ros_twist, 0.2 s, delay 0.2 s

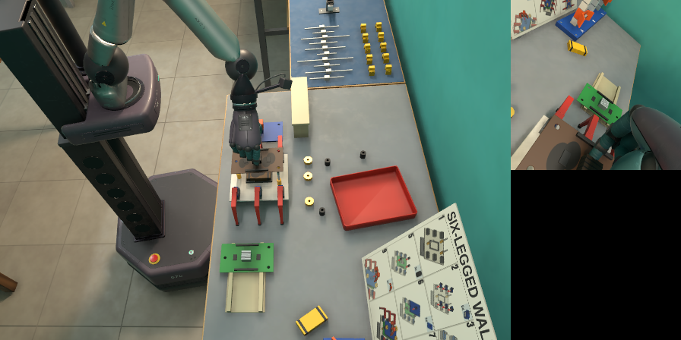R 417 -282 143, 0 0 -100, -17 -99 0, 10, tips 15 28 124, 16 62 125, 7 45 62, -10 43 56, -22 42 51. Base. Camera 426 -919 972, -2 58 -81, 98 -13 -12

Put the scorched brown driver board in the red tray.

twist: {linear: {x: 0.199, y: -0.057, z: -0.028}, angular: {x: -0.04, y: -0.02, z: 0.15}}
gripper: {position: 0.000}
thumb: {thumb_x: 0.000, thumb_y: 0.000, thumb_z: 0.000}
index: {index_x: 0.000, index_y: 0.000, index_z: 0.000}
middle: {middle_x: 0.000, middle_y: 0.000, middle_z: 0.000}
ring: {ring_x: 0.000, ring_y: 0.000, ring_z: 0.000}
little: {little_x: 0.000, little_y: 0.000, little_z: 0.000}
cmd_vel: {linear: {x: 0.000, y: 0.000}, angular: {z: 0.00}}
